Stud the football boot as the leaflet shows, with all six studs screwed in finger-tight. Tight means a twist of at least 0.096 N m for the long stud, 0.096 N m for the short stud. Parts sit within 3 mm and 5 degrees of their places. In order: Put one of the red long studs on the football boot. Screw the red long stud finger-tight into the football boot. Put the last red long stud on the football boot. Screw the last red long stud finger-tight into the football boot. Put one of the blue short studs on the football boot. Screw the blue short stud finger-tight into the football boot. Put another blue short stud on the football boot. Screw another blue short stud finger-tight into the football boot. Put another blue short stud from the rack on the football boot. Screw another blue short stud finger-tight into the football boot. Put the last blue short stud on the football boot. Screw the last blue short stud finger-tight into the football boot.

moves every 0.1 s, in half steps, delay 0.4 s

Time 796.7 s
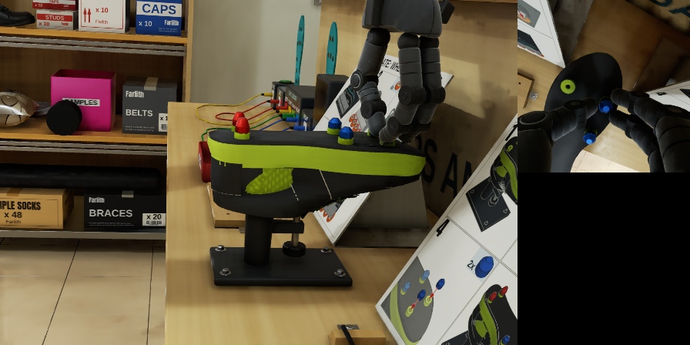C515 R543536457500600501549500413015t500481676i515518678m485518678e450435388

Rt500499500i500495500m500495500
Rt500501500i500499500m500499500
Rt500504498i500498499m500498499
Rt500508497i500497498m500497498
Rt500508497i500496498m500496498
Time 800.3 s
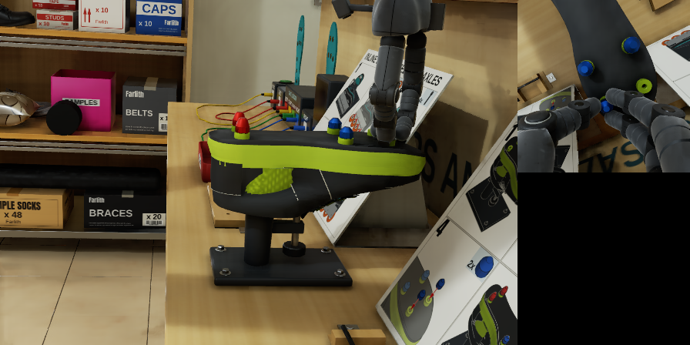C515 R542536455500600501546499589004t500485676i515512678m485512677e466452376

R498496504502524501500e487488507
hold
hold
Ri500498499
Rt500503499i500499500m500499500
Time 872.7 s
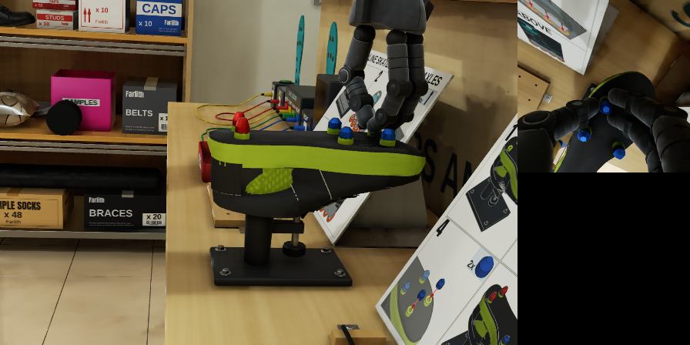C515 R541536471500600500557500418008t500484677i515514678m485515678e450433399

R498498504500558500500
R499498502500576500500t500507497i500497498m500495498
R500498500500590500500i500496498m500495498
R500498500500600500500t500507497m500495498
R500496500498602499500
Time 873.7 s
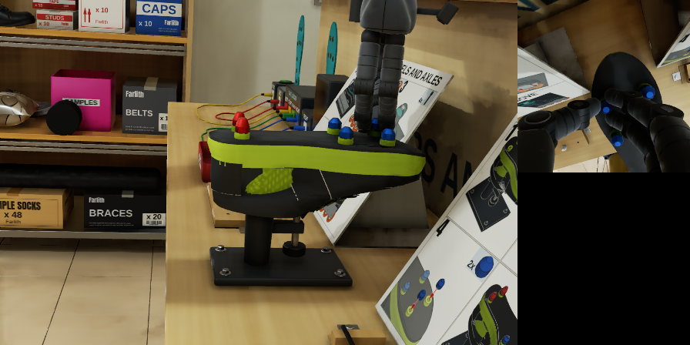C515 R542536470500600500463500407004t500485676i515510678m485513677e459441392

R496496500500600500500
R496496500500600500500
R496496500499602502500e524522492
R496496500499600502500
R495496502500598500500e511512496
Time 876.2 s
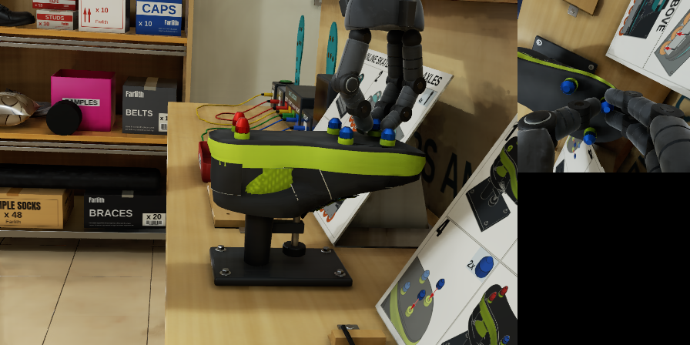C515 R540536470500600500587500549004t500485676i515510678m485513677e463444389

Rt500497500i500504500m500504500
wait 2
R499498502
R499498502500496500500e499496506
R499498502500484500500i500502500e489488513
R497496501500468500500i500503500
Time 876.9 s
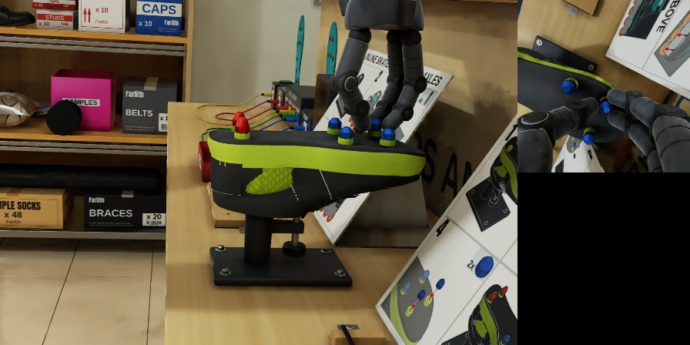C515 R540536470500600500587500550012t500482677i515514678m485517678e463444388

R497496501500452500500t500499500
R498498499500434500500e487486512
R500498500500416500500
R500496500500404500500e477478520
R500498500500400500500
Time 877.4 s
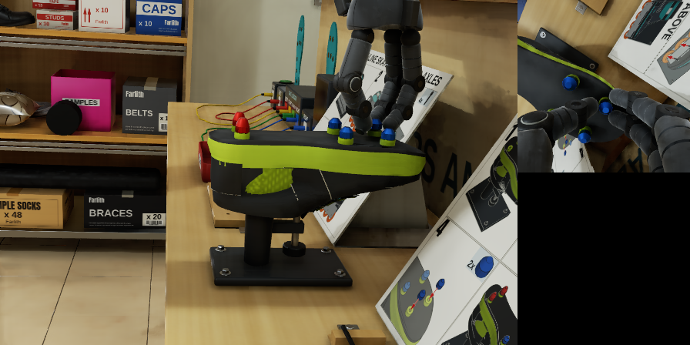C515 R540536470500600500578500563013t500481677i515517678m485517678e461442390

R500498500501400498500e475478523
R499496502501400498500
R499496502499400497500
R501496503500400500500e474478530
R501498503500400500500
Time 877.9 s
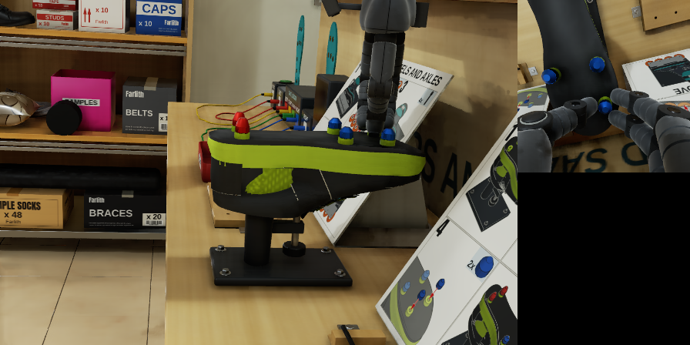C515 R541536470499600500508500600015t500481677i515518678m485517678e455437395

R500496504501402498500
R498498504501402498500
R499496502500404500500e493494514
R499496502500404500500e504502506
R498498504500404500500e507504499
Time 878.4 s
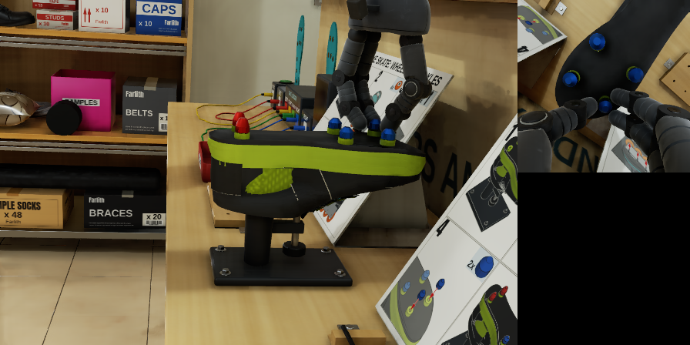C515 R541536470500600500425500566015t500481677i515518678m485517678e447430402

R498500504501404498500e506504501
R497498505501404498500e504502500
R496496504498400499500e505504503
R496496504498400499500e505502503
R496498503500402500500e504502502
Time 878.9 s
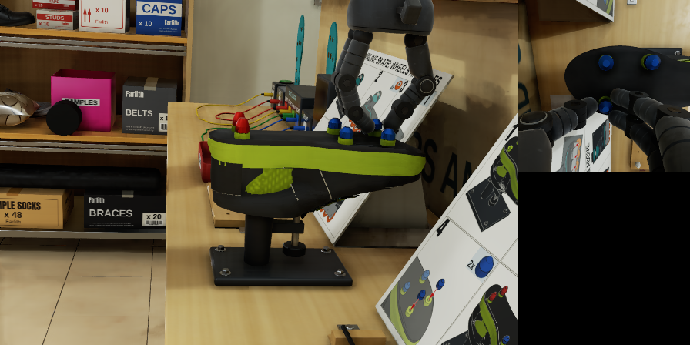C515 R542536470500600500401500484015t500481677i515518678m485517678e444429405

R496496503500404500500e504502500
R496496503500402500500e504504500
R496498503500400500500e504502500
R495498502500404500500e504502497
R495496502500414500500e513508488
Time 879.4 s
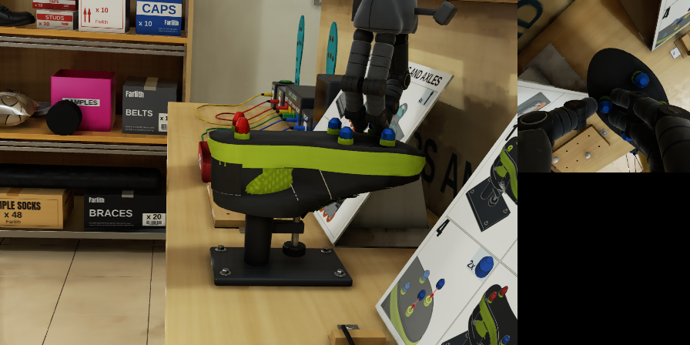C515 R542536470500600500451500413015t500481677i515518678m485517678e444428406

R495496502500426500500e521516479
R497498501500444500500e524518478
R497498501500460500500e522516482
R497496501500478500500e520512487
Re518512491
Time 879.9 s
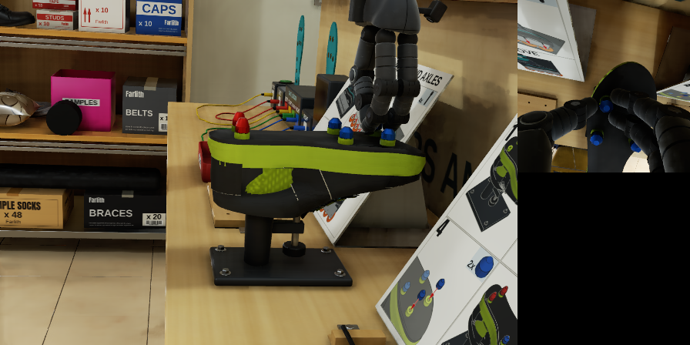C515 R541536471500600500533500406015t500481677i515518678m485517678e444429405

hold
hold
hold
Rt500503500i500498500m500498500
Rt500505500i500495500m500496500e513508497
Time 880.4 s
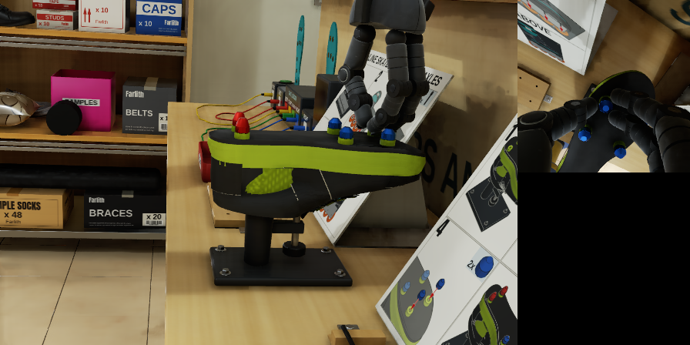C515 R541536471500600500556500417015t500481677i515518678m485517678e448432400

R496498503t500505500m500496500e517510493
Rt500505500i500495500m500496500
Rt500500499i500499500m500495500
R498498504498510499500t500500499
R499498502498522499500m500495500
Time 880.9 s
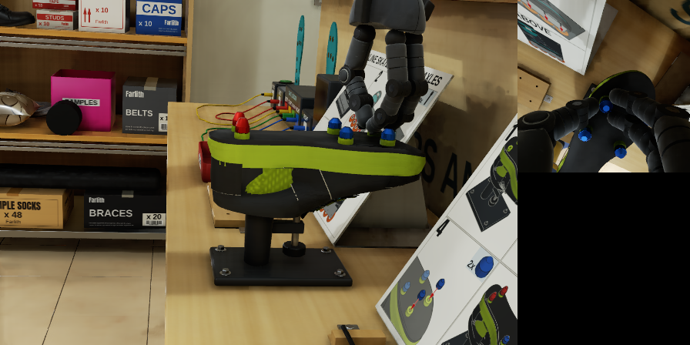C515 R541536471500600500555500417009t500484677i515515678m485515678e449432400

R499498502500540500500m500499500
R499498502500558500500t500504499i500497499m500497499
R501498503500576500500t500507497i500495498m500495497
R501498503500590500500t500508497i500495498m500494497
R499498502500598500500i500495498
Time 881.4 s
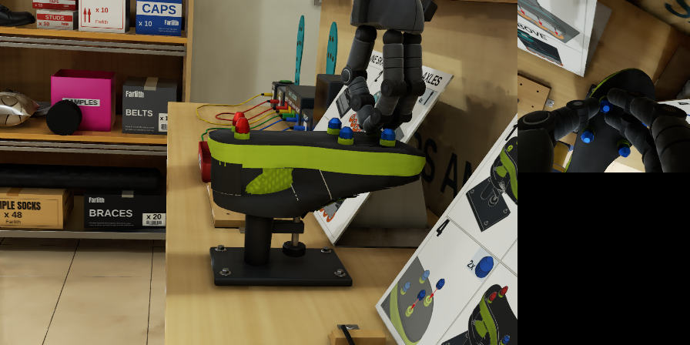C515 R541536471500600500546500411007t500483677i515514678m485512679e451433399

R499496502500602500500t500506498
R499498502500602500500
R499498502500600500500
R500498500500602500500e527524491
R498496499500602500500
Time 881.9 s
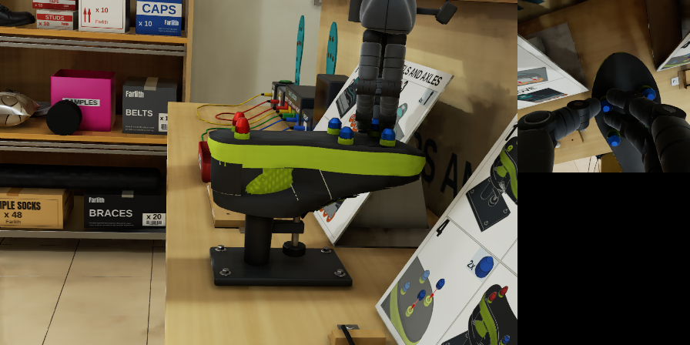C515 R542536471500600500471500404005t500485676i515512678m485511678e457439394

R498498499499602502500
R498498499499600502500
R498496499500602500500e521522493
R496496500500602500500
R496498500500600500500
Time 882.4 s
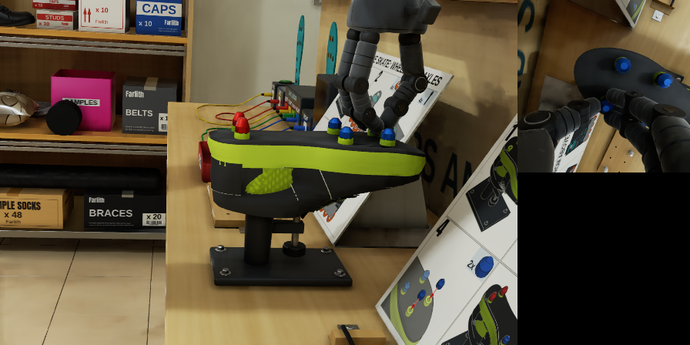C515 R542536470501600500406501467005t500484676i515512678m485511678e464445389

R496498500499598502500e513512496
R496498500499596502500e504502502
R495498502500596500500e502502501
R493498501500596500500e503504499
R493498501500598500500e503504499
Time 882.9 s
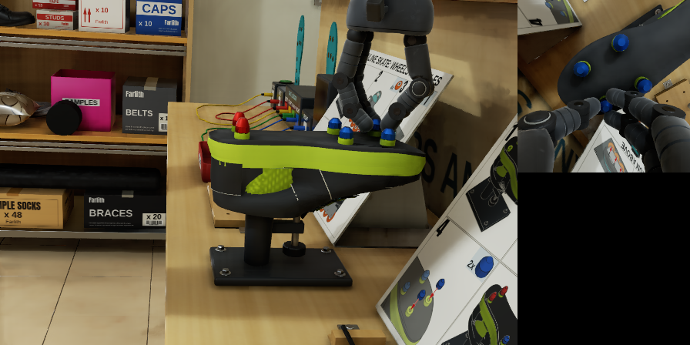C515 R542536469500600500416500555004t500485676i515512677m485511678e470452385

R492498503500596500500e504502500
R492496503500596500500e505504498
R494498504500596500500e505504498
R494498504500596500500e503504499
R494498504500592500500e496496503
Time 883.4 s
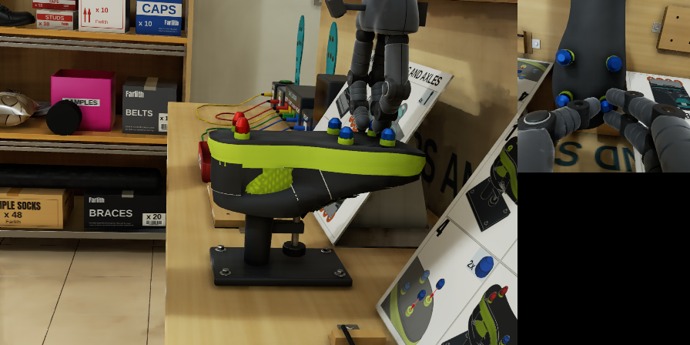C515 R541536469500600500490500599004t500484676i515512677m485511678e470451385

R494498504500580500500e481480511
R496498504500566500500e471468517
R496498504500548500500e471470517
R496498503500530500500e481482511
R496498503500514500500
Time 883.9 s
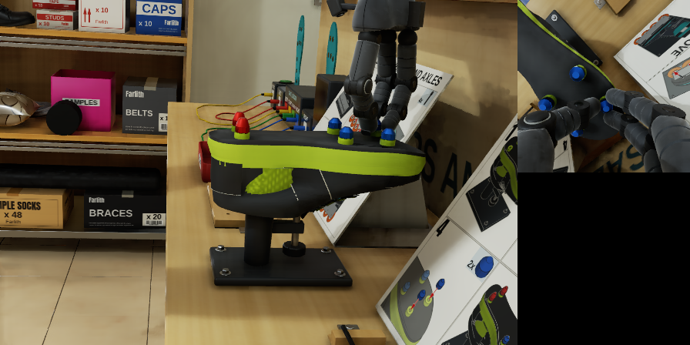C515 R540536470500600500569500573004t500485676i515512677m485511678e469451385

hold
hold
Rt500504499i500498500m500497499
Rt500501500i500499500m500499500
Rt500499500i500501500m500501500
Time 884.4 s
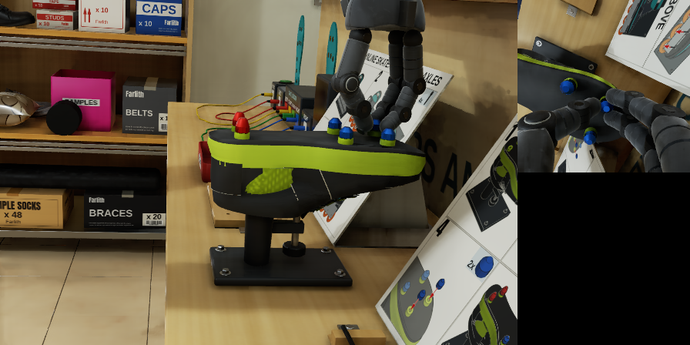C515 R540536470500600499588500547004t500485676i515512677m485511678e463445389

Rt500497500i500503500m500503500
Rt500496500i500504500m500504500
R498498504
Rt500499500
hold
R497498501501494498500e496496500
R497496501500484500500e486488506
R497496501500468500500m500502500
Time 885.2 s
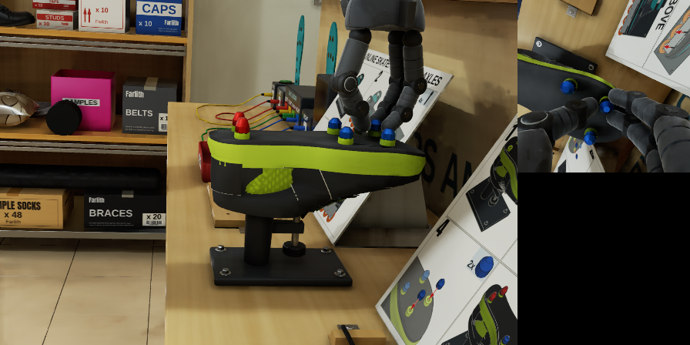C515 R540536470500600500588500547012t500481677i515516678m485515678e463445389

R496496503500452500500i500501500e487488509
R498498499500434500500
R500496500500416500500e482482513
R500496500500404500500
R499498502500400500500e476478521
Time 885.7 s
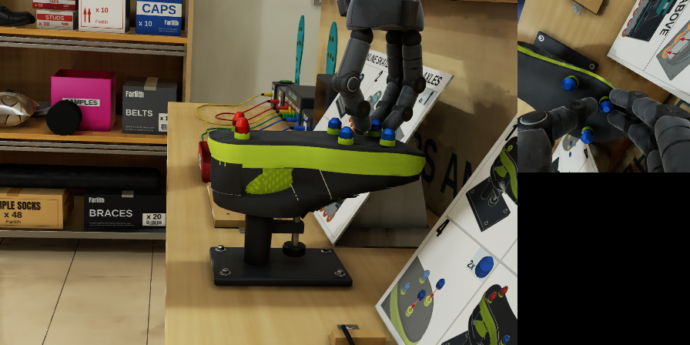C515 R540536470500600500582500558013t500481677i515516678m485516678e461442390

R499498502500400500500i500501500
R499496502501400498500e472478524
R501496503501398498500
R499496502500398500500
R501498503500400500500e476480530
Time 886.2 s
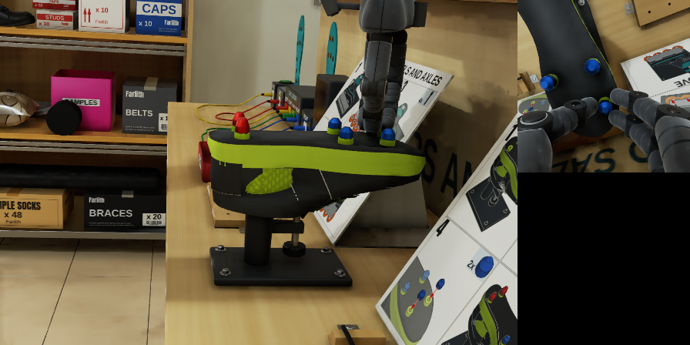C515 R540537470500600500519500598014t500481677i515517678m485518678e455437395

R501498503501402498500
R499496502501402498500
R499496502500404500500e495496511
R498496504500404500500e505502503
R500498504500404500500e507504499
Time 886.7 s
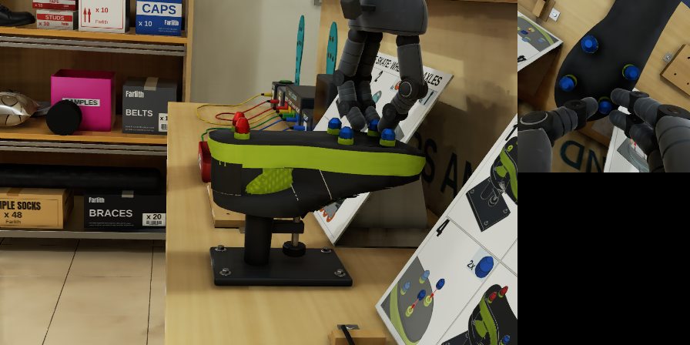C515 R541536470500600500433500574015t500481677i515518678m485518678e447431402

R498498504501404498500e506502501
R497498505500404500500e506504501
R496496504500404500500e505504503
R497496505500404500500e504502502
R496496504501404498500e504502502
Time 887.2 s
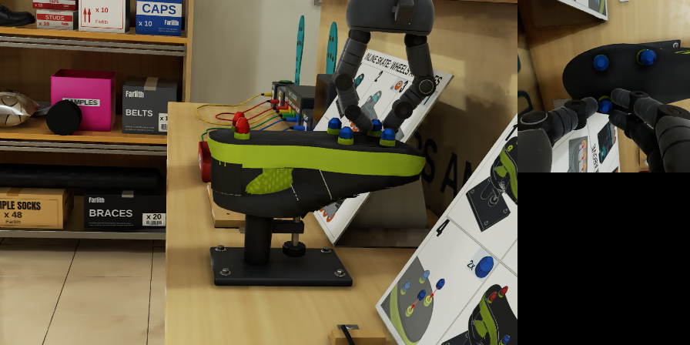C515 R542536470500600500400500494015t500481677i515518678m485518678e444428405

R496498504499404497500e504502500
R495498502498404499500e504502500
R495496502500404500500e504502500
R496498503500404500500e504502500
R497498501500412500500e513508493
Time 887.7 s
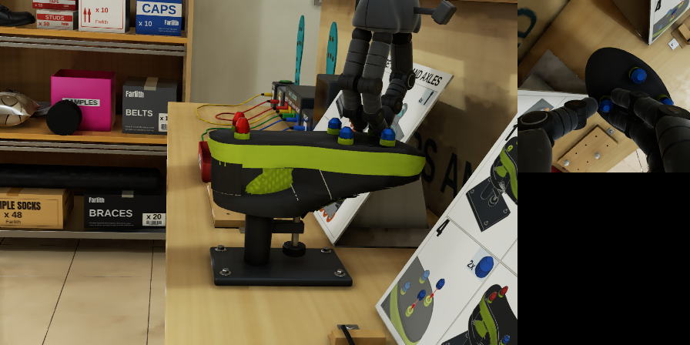C515 R542536471500600500441500419015t500481677i515518678m485518678e444428406

R497498501500424500500e522514482
R497498501500440500500e526518479
R497496501500456500500e524516483
R496496500500474500500e520514487
Re518512491
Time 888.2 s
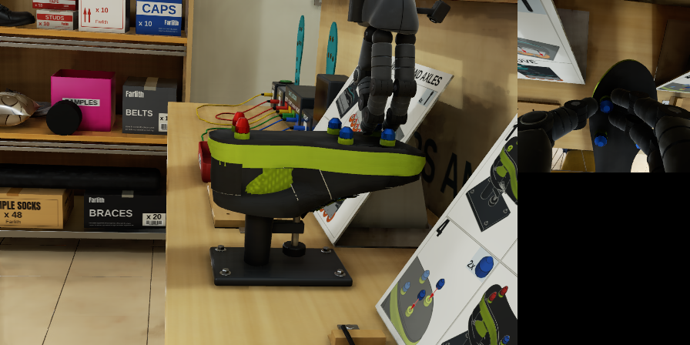C515 R541536471500600500523500403015t500481677i515518678m485518678e444428405

Re516510495
hold
hold
hold
Rt500501500i500499500m500498500
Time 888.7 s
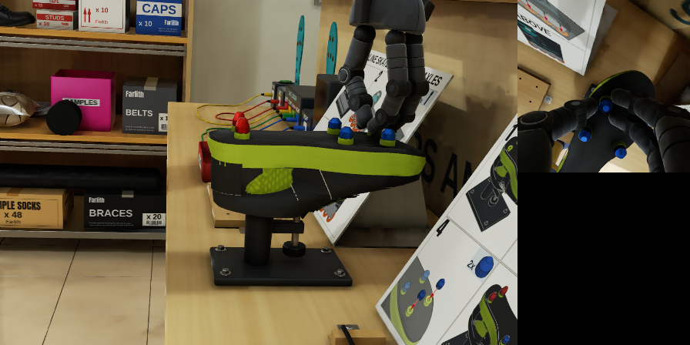C515 R541536471500600500555500417015t500481677i515518678m485518678e448431400

Rt500505500i500495500m500494500e510506498
Rt500505500e514510494
Rt500505500i500495500m500494500
Rt500500499i500495500m500494500
R496498503498508499500i500495500m500494500
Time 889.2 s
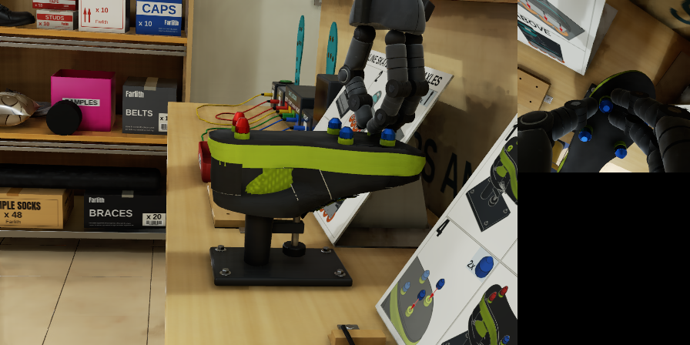C515 R541536471500600500555500416013t500481677i515518678m485517678e449432400

R498498504498520499500t500504498i500498499m500497498
R497498505500536500500t500508497i500497498m500496497
R498498504500554500500t500510497i500496497
R499498502500572500500t500508498m500494497
R501496503500588500500t500507498
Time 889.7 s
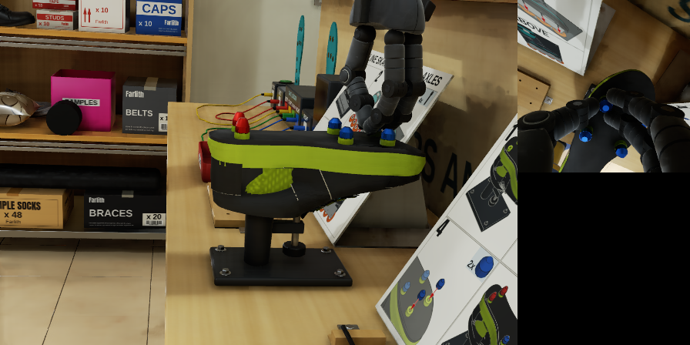C515 R541536471500600500551500414006t500483677i515512679m485511680e450433399

R502496501500598500500i500495498
R500498500500602500500
R500498500500602500500
R498498499500602500500
R498498499500602500500e528524489
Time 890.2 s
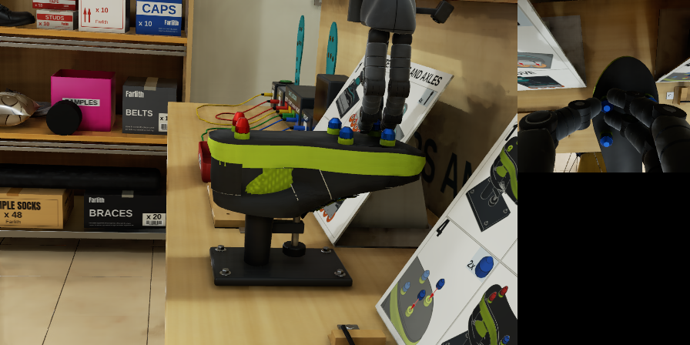C515 R541536471500600500492500400004t500486676i515513678m485512678e455437395

R496496498499600502500
R496496498499600502500
R496498498500602500500
R494498499500602500500e522522491
R494498499499600502500
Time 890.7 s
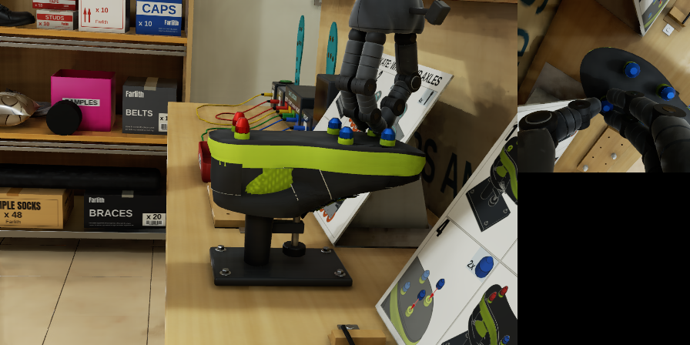C515 R542536470501600500415501447004t500485677i515512678m485511678e463444390

R494498499499600502500
R494498499500598500500e516516495
R493498501500598500500e507506499
R493498501499596502500e504502502
R493498501499596502500e504502502
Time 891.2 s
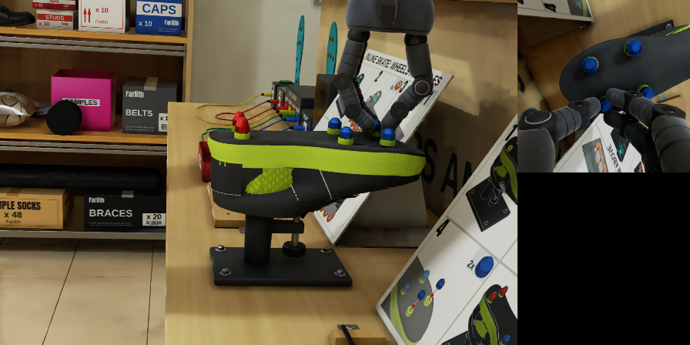C515 R542536470500600500407500536004t500485677i515512677m485511678e468450386

R495498502500596500500e502502501
R494498504500596500500e503504499
R494498504500596500500e503504499
R494498504500596500500e504504500
R494498504500596500500e503504499
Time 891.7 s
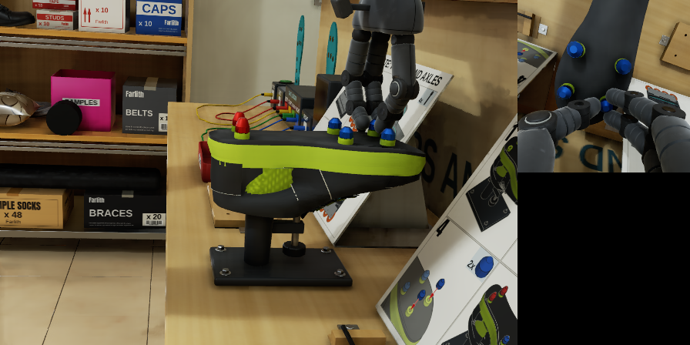C515 R541536469500600500470500595004t500485677i515512677m485511678e470451385

R496498504502594501500e499498502
R495498506502584501500e484482510
R495498506500568500500e473470518
R495498506500550500500e473470518
R496498504500534500500e480480513
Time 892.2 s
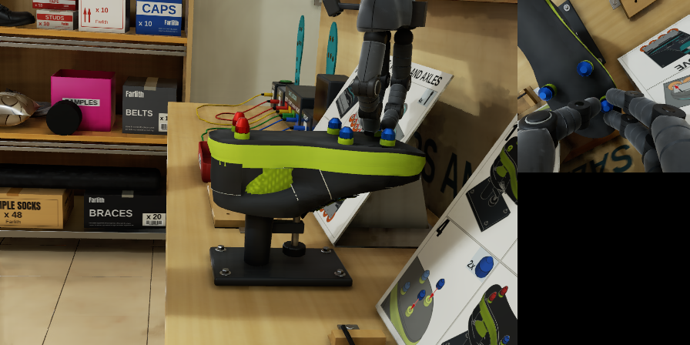C515 R541536469500600500554500584004t500485677i515512677m485511678e470452385

R496498504501516498500
R497498505501504498500
hold
hold
R496498503500500500500
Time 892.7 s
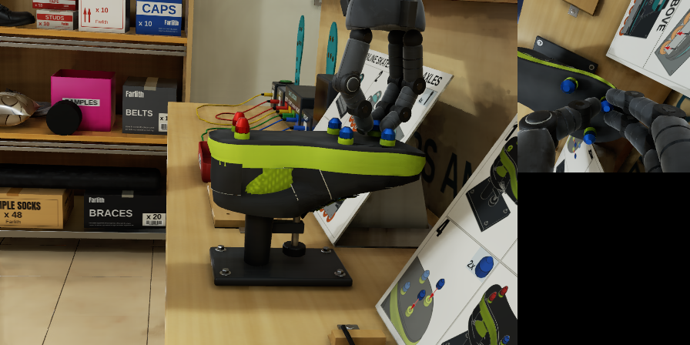C515 R540536470500600500588500548004t500485677i515512677m485511678e463445389

hold
hold
R498498504
Rt500506497i500497499m500496498
Rt500502499i500499499m500498499
Rt500499500i500501500m500501500
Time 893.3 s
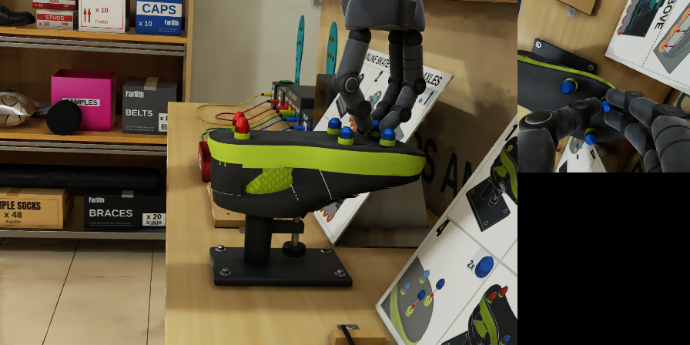C515 R540536470500600500589500546004t500485677i515512677m485511678e463445388

Rt500498500i500502500m500502500
Rt500497500i500504500m500504500
Rt500496500i500504500m500504500
Ri500504500m500504500
Ri500501500
R497496501500498500500
R497496501500488500500m500501500e491490509
R498496504500474500500i500501501m500501500
R498496504500456500500
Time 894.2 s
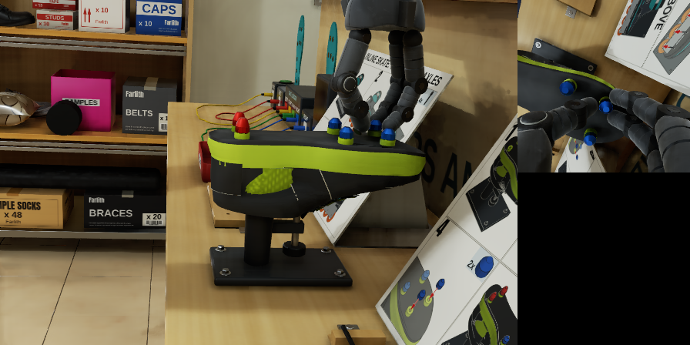C515 R540536470500600500589500547014t500480677i515517677m485516678e463445389

R498498499500440500500e487488509
R499498497500422500500
R498496499501408498500e476478517
R500496500501400498500
R500498500498398499500
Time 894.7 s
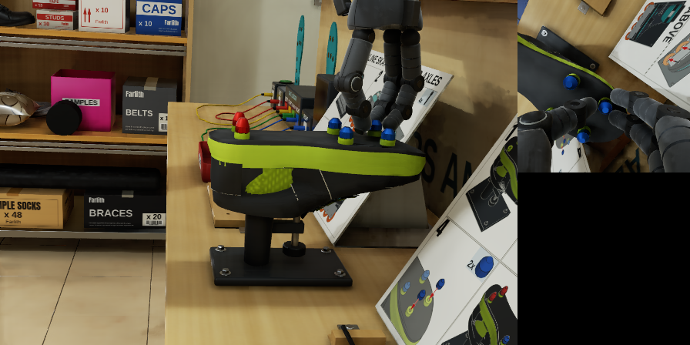C515 R540536470500600500575500566015t500480677i515518678m485518678e461442390

R500498500500398500500e476478526
R501498503500398500500
R501494503501400498500
R501496503501400498500e473478527
R498498504501398498500
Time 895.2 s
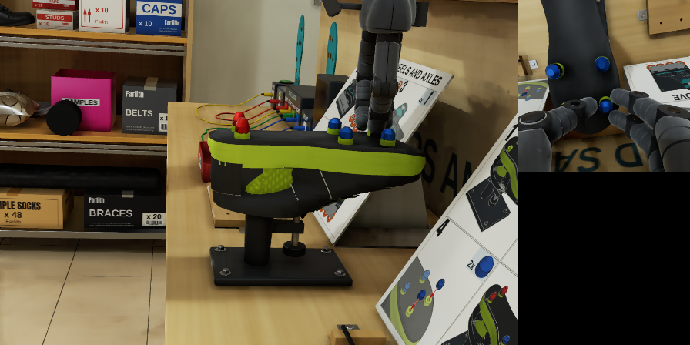C515 R541536469500600500498500600015t500480677i515518678m485518678e454437395

R497496505500398500500
R498498504500402500500e490492520
R500498504501404498500e499500506
R498498504501404498500e504504500
R498496504500404500500e506504501
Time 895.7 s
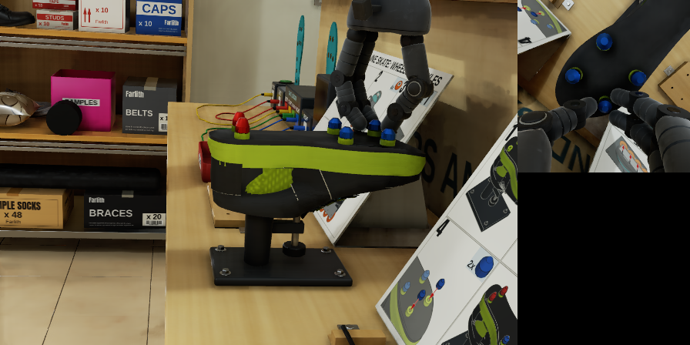C515 R541536470500600500419500558015t500480677i515518678m485518678e446430403

R497496505500402500500e508502502
R497498505498402499500e506502501
R496498503498404499500e504502500
R496498503500404500500e503502499
R496498503500404500500e503502499
